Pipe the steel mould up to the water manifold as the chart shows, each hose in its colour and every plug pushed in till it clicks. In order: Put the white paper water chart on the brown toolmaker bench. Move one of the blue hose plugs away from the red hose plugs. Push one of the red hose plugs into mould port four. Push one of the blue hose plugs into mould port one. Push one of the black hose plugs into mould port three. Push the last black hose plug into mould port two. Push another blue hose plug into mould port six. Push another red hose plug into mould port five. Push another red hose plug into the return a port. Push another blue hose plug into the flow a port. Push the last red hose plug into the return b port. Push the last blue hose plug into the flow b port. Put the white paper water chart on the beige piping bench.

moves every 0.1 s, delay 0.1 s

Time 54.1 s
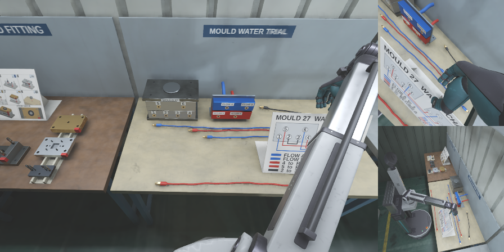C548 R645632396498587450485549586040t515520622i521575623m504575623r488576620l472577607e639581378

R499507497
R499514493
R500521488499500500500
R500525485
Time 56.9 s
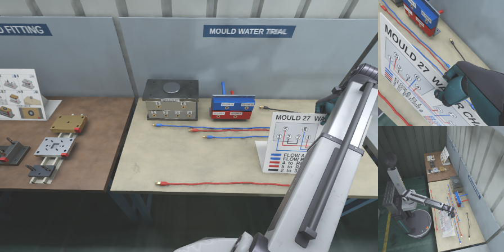C548 R645646387497586450486549586000t516542621i521557622m504553623r488553619l473555607e638593370

Rt504531481i499485494m501488492
Rt504529482m501487493
Rt505533480i499482493m502484492r500497500l500497500
R500498501t506536476i500479492m504483492
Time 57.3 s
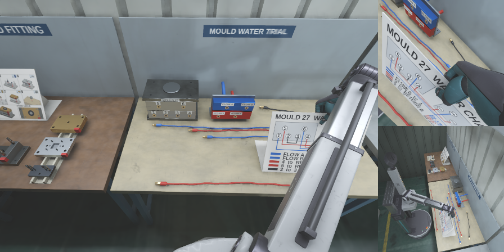C548 R645646387497586450486549586000t515544620i518557621m501553623r488553619l473555607e638593370

R497489499498500500500t507539472i501477490m504481490
R492479496496501500500i503476490r501493497
R477473493495504500500i501477490
R463472491494506500500
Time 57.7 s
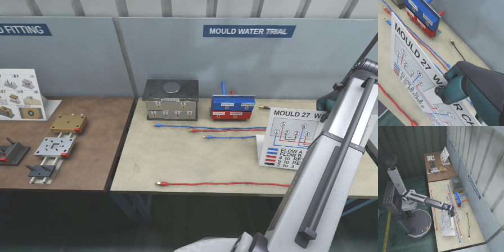C548 R641639386496584447487553584000t518544621i520557622m504552623r488548617l473553607e634587370

R453479491495507500500
R449487492496508501500
R447494493496508501500t502538472i500475489m501484490
R447497494497509501500
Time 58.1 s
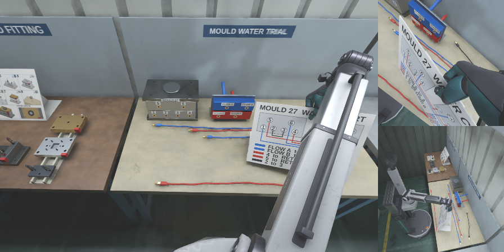C548 R620633382490581443496557582000t518544621i520557622m504552623r488546617l473553607e616583367

R447498495498509501500
R447499496498509501500
R447499497498509501500
R446499497498510501500
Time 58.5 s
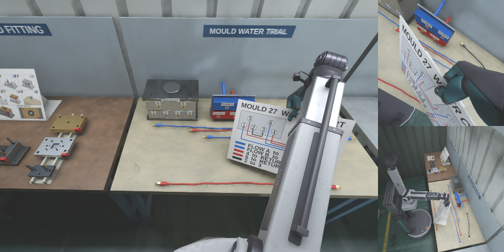C548 R597632380482580443507559580000t518544621i519557622m504552623r488546617l473553607e597583364

R447499498499510501500
R447500498499510501500t501538472
R447500498499510501500
R447500498499510501500
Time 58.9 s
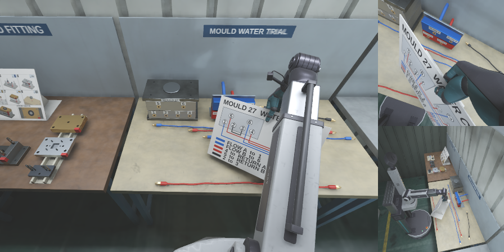C548 R574632379474579445518560578000t518544621i519557622m504552623r488546617l473553607e578584361

R447499499499510501500
R447499499500510502500
R448499500500510502500t500538473i500475489m501483490
R448500500499510501500
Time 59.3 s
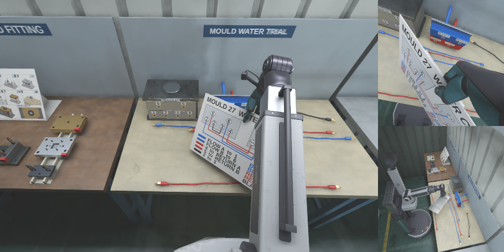C548 R552632378465579450529560575000t518544621i520557622m504552623r488546617l473553607e560584357

R447499500499511501500
R447499499500511501500
R448499499500511501500
R448500500499511501500
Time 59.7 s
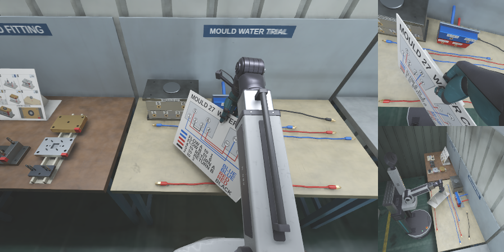C548 R529632378458579456540560569000t518544621i521557622m504552623r488546617l473553607e542584355

R447500501499511501500
R447499501500511501500
R448499500500512501500t499538473i499476489r500498499
R448499500500512501500
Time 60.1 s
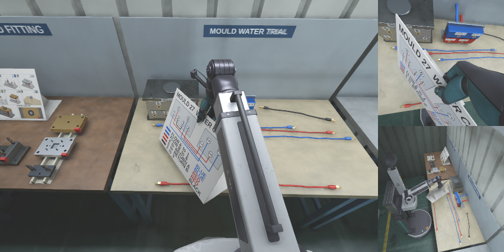C548 R506632378451579463551560562000t518544621i521557622m504552623r488546617l473553607e523584353

R448499501500512501500
R448499501499512501500
R448499501499512501500
R448499502500511501500
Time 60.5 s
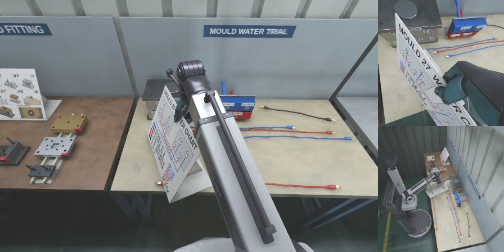C548 R483632379446579472561560552000t517544621i520557622m504552623r488546617l473553607e504584353

R448499502500511501500
R448499503500512502500t498538473r501498499
R448499503500512502500
R448499503499511501500
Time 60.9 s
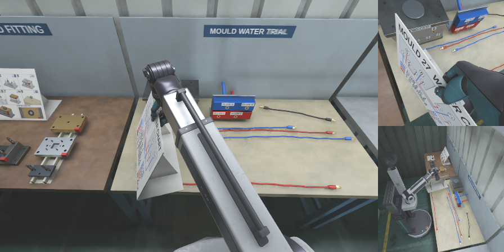C548 R465632384442579483569560540000t517544621i520557622m504552623r488546617l473553607e489583357

R448499504499511501500
R448499505500511501500
R448498506500510501500
R448498508500509501500t497538474
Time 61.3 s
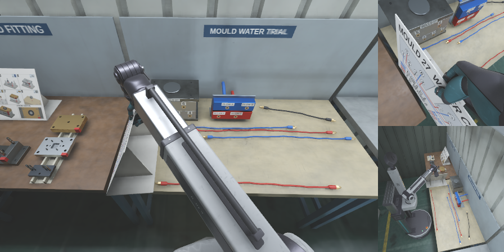C548 R443632386440579492575560529000t517544621i520557622m504552623r488546617l473553607e468583359

R448499509500509501500
R449500510500508501500
R449501512500507501500
R450503514500505501500
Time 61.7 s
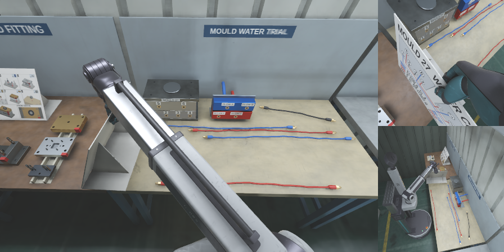C548 R420633390439579499578560520000t517543621i520557621m504552623r488546617l473553607e447582363

R452510515500504500500
R457517515500503500500
R470522511500501499500
R485522507500500499500
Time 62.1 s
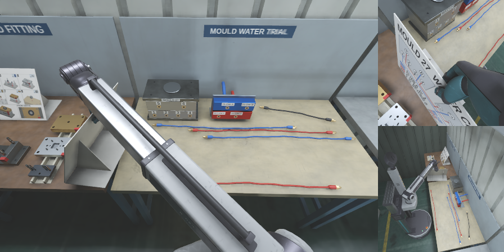C548 R402639396441580501580558516000t517543621i520557621m504552623r488546617l473553607e429587369

R496517504
R500511502500500500500
R502505501t497538473i499478490r501495498
hold
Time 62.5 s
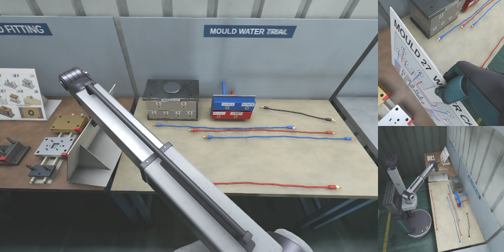C548 R401645397441581502580558516000t516543621i521556621m504552623r488547617l473553607e427592370

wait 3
R502499501
Rr501494497
R502499501
hold
hold
Rt497521489i499489496m501491495r500497498
Rt500501500i500501500m500501500r499500500
Rt500499500r500501500l500501500
hold
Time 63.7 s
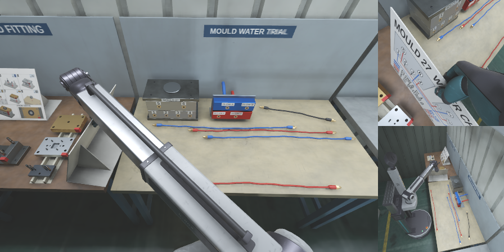C548 R401645397441581502580558516000t517542622i521558622m504554624r488548618l473553607e427592370

Rt499500499i501500500m500500499r501501500l500502500
Rt499499499i500501500m500501499r500501500l500502500
Rt499495499i500505500m500505499r500505500l500505501
Rt499488500i500512501m500512500r500510501l500510501
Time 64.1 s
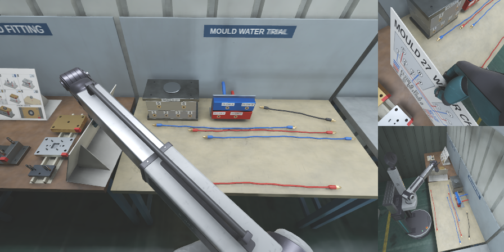C548 R401645397441581501580558516004t516540621i521561622m504556623r489551618l473556607e427592370

Rt499490501i500513501m500510500r499514501
Ri500508501m500505500r499510501l500506500
Ri500502500r499506500l500505500
Ri500499500l499505500
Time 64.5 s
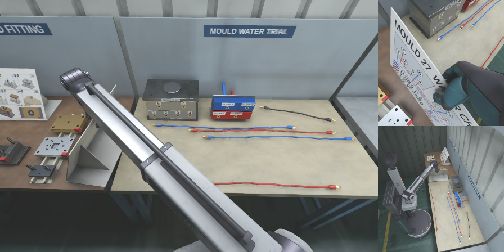C548 R401645397441581501580558516024t515530622i521573623m504565623r488564619l473565608e427592370

R504496501t500496500i500502500m500504500r500505500l499507500
R509488501t500493500i500507500m500507500r500508500l500508499
R515478500t500491500i500509500m500509500r500510500l500508499
R520469500i500505500
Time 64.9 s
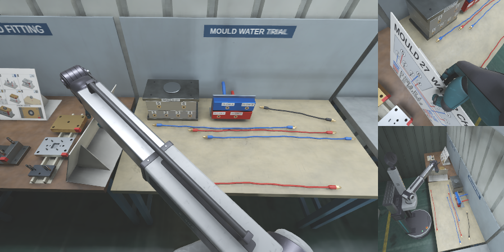C548 R404640397441581501580558516037t515523622i521578623m504572623r487572619l472575608e430588370

R520466501i500501500
R516470501i500498500
R511477501
R507484501i500497500
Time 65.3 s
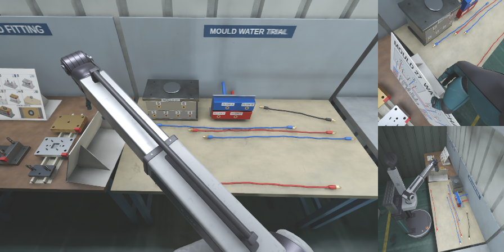C548 R411628397441581502580558516042t515520622i521579623m504575623r487576619l472577607e436578370

R504492501i500497500
R502497501i500497500
hold
hold
hold
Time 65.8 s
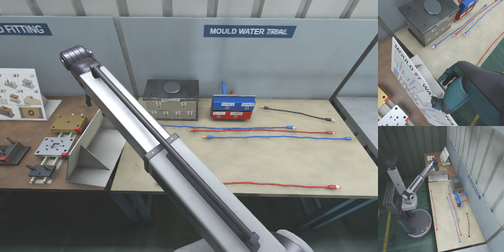C548 R412626397441581501580558516040t515520622i521575623m504575623r487576619l472577607e437576370

Rt500499500i500501500m500499500
Rt500493501i499509500m500492497r500495499l500499500
Rt500483502i497519499m501479489r501482494l502488500
Rt500475500i495524496m502467473r502466479l506469491
Rt500478499i496519496m502474472r503466469l508462475
Rt500486498m501485481r503477472l506472467
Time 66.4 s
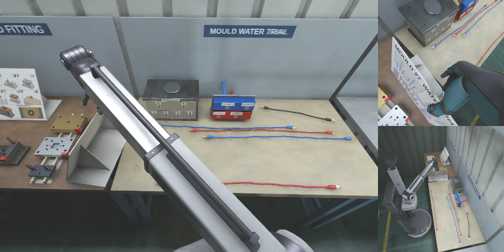C548 R412626397441581501580558516060t515496623i517600620m505542599r489542599l478546598e436576370

Rm501494492l504487476
Rm500497494l502496487
Rr500498493l502498494
R505499502500499500500t500504500i499497501
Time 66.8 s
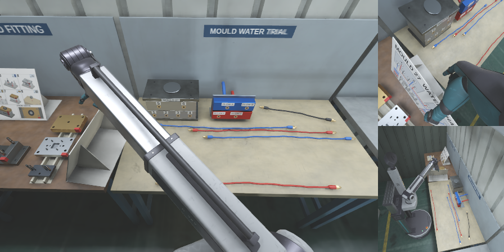C548 R412626397441581501580558516065t515490622i516603619m506537588r491532582l482533573e436576370

R511499503501497499500t500507500i499494502
R522504506502493497500t500510500i500491503
R536512509503488495500t500510500i500490502
R546520512504485494500t500509497i500490497
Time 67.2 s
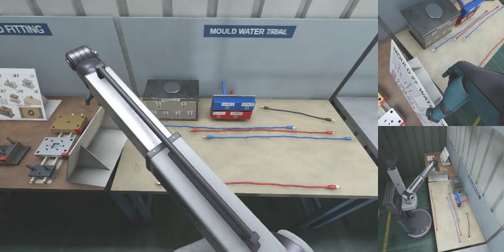C548 R420628399445583498580554526050t515500622i516594621m506537587r491532579l482532571e443578370

R550525513504483494500t500511490i500490491
R551528513505483494500t500510487i500490486
R551529513505483494500t500509488i501490487
R551529512506483494500t501508492i501490492
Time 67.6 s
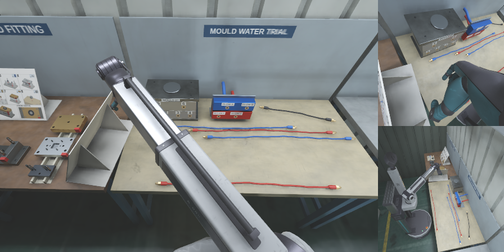C548 R441640403453588490575545548030t516513609i516580608m506537587r491532579l482532571e461588371

R550528512506484495500t501509495i501492497
R547527511506485496500t501505498i501498499
R541524510506487496500t500504498i500497500
R533520508505490497500t500502500i500497499m500500499
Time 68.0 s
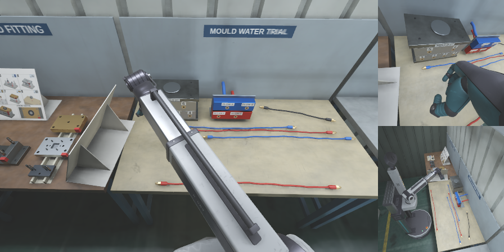C548 R461651407462592488564536567018t517522605i517574605m506536587r491532579l482532571e478599370

R524514506504492498500t500508498i501490497m500499497r500499496l501500498
R516509504502495499500t500502500i500499500m501500500r500500499l500501500
R508504502m500500501
hold
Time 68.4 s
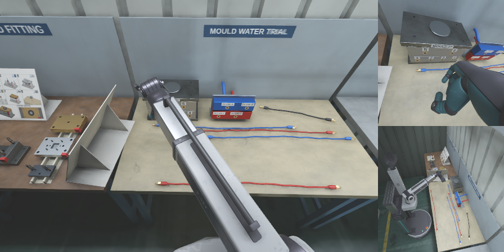C548 R468655408464593488559533574012t517525604i517570605m507536586r491532578l482532570e484603369

Rl500500501
hold
B497498500
B488490500
B477481500
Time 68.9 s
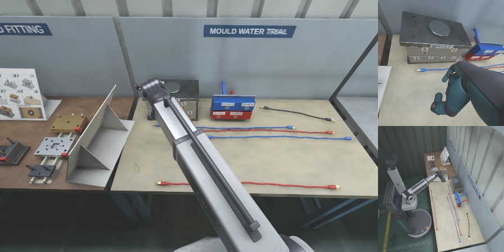C548 R468656408464593488560533573014t517525604i517571605m506536587r491532578l481532570e486603367

B472477500
B475479500
B485488500
hold
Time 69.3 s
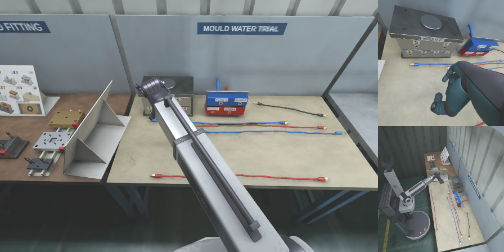C548 R466656403464593488559532574014t517525604i517571605m506536587r491532578l481532570e482604364

hold
hold
hold
hold
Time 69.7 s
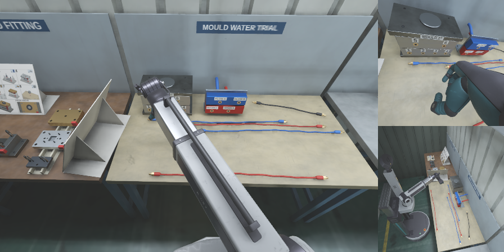C548 R464658404464593488559533574014t517525604i517571605m506536587r491532578l481532570e481606365

hold
hold
R508504502
R516510504500499500500
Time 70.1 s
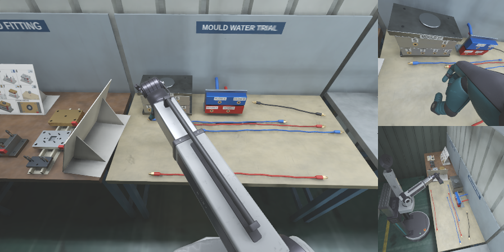C548 R464658405464593488559532574014t517525604i517571605m506536587r491532578l481532570e482607366

R529519507502496499500
R540527509503492499500
R547532510505488499500
R549533510507485498500
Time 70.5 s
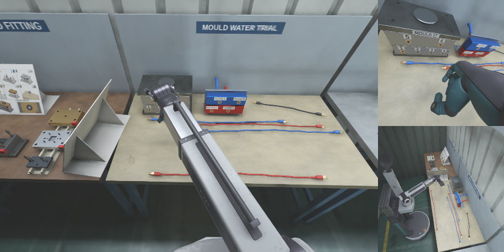C548 R477667407466593487553530579014t517525604i517571605m506536587r491532578l481532570e496616366

R551532510508483498500
R552530511509482498500
R553528511510481499500
R554526511510481500500
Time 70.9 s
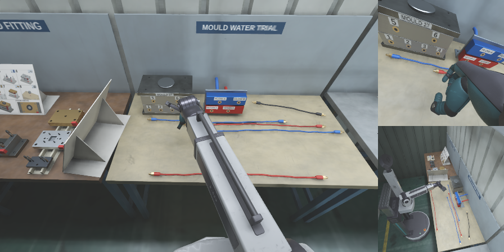C548 R498681412471595490531519593014t517525604i517571605m506536587r491532578l481532570e517628365

R553526511509482500500
R549526510508485500500
R536524508506489501500
R523521505504493501500
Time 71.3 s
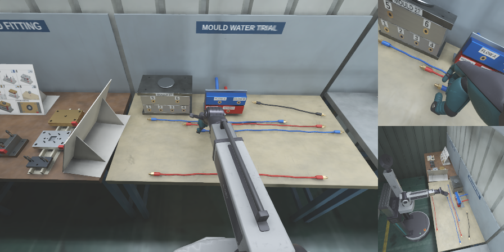C548 R519692416473596494507508599014t517525604i517571605m506536587r491532578l481532570e537639366

R511517503
R505512501
R502507500
hold
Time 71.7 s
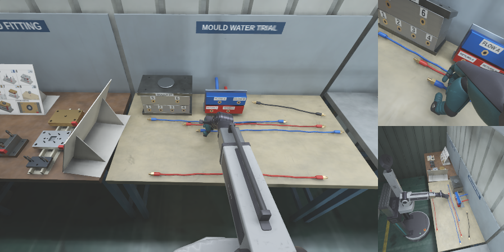C548 R523698416472596495503506600014t517525604i517571605m506536587r491532578l481532570e540644366

hold
hold
R500500501
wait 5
R501500500
hold
hold
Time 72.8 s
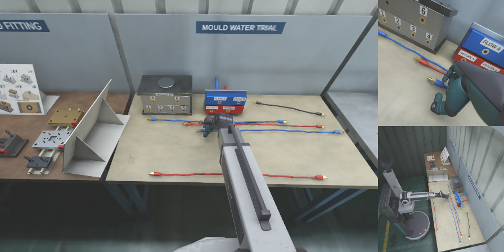C548 R523698416472596496503505600014t517525604i517571605m506536587r491532578l481532570e540644366

hold
R501502507500499500500
R501505513
R501511517500499499500
R501516516
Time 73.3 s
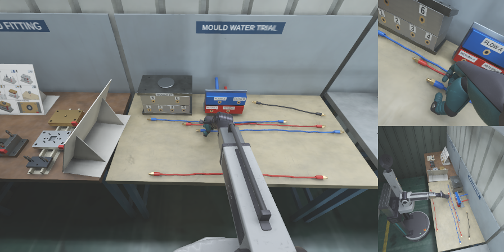C548 R523700420472596495502506600014t517525604i517571605m506536587r491532578l481532570e540646370

R500519510
R500519503
R501513500
R501508500
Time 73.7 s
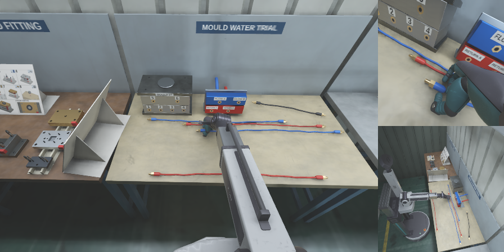C548 R523707423473596495502505600014t517525604i517571605m506536587r491532578l481532570e540652373

R501505500
hold
hold
R501502500t501502500i500499502
R501501500t501505498i500498500m500500499r500499499l501500500
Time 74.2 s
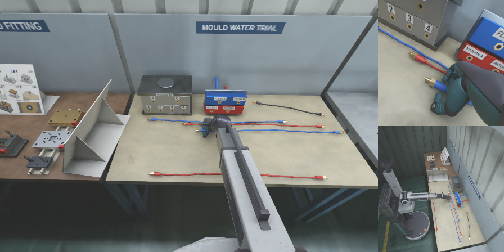C548 R523708423473596496502505600013t517525604i518570604m506536587r491532578l481532570e540653373

Rt501513495i501489496m500499497r500499496l501499497
Rt502521491i503481490m500498496l502499496
Rt503523489i505478487m500498496r500499496l502499496
Ri504482489m500498496r500499496l502500496
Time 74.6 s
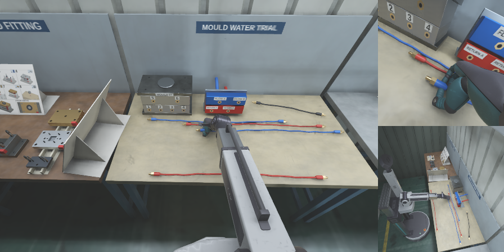C548 R523708423473596495502505600000t518535602i519561601m506534583r491531575l483531566e540653373

Rt503522488i504482490m501499496r500499496l501499496
Rt503523485i504481489m501499496r500499496l501499496
Rt503523484m500499496r500499496l501499496
Rt503523483i504480487m500499496r500499496
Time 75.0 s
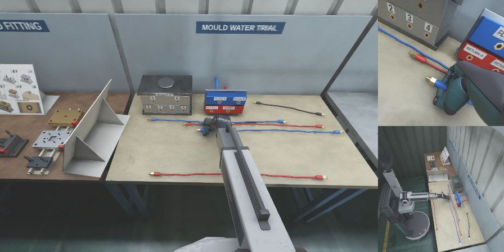C548 R523708423473596495502505600000t518536604i519561602m507533578r492529571l484530561e540653373

Rm500499496r500499496l500500498
Rm500499496r500499496l500501498
R500499500
R499494500m500500497r500500496l500501499
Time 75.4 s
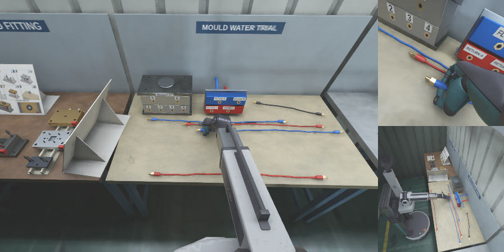C548 R523708423473596495502505600000t518536604i519562602m507531573r492528567l483530558e540652373

R497487498
R490479492500503500500
R480475485500505500500t504522482m500501498r500501497
R471477479500507500500
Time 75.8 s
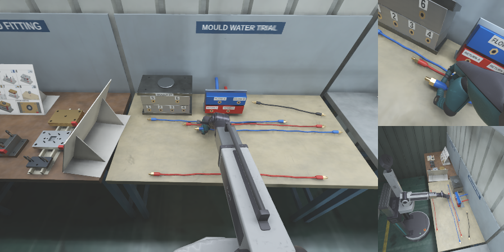C548 R519700420473596496506505600000t517536604i519562603m507532571r492529565l483531557e536646369

R464483475500508501500
R460488474500507501500
R459493474499506500500
R458496474499504500500
